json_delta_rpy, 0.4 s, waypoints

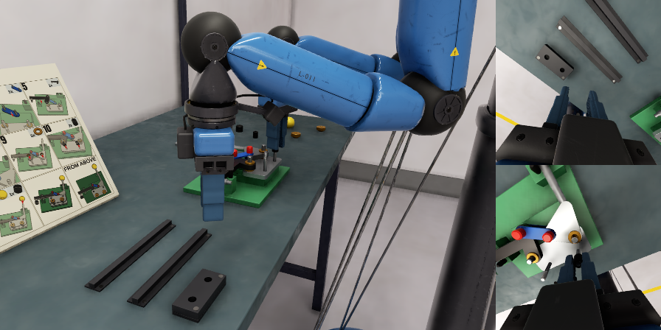R 335 -24 89, 0 0 -100, -24 -97 0, 14. L 287 361 115, 1 0 -100, 57 -82 0, 32. Base. Camera 36 794 379, 38 -85 -37, -91 -42 3

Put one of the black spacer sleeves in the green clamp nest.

{"right": {"position": {"x": 0.1, "y": 0.1, "z": -9.5}, "rotation": {"roll": -0.1, "pitch": 0.0, "yaw": 0.0}, "grip": 0.11}, "left": {"position": {"x": 0.0, "y": -0.1, "z": 0.2}}, "base": {"forward": -0.1, "left": -0.1, "turn_left": 0.0}}
